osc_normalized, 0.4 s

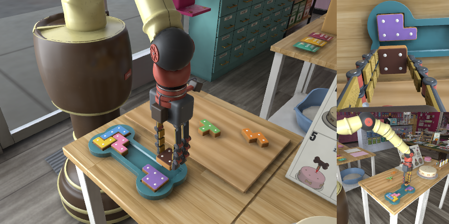R 553 -476 73, -1 0 -100, -91 41 1, 50. Camera 713 -966 569, -26 77 -58, 94 33 1

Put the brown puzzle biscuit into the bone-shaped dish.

[0.000, -0.011, -0.093, 0.000, 0.000, 0.000, 0.33]
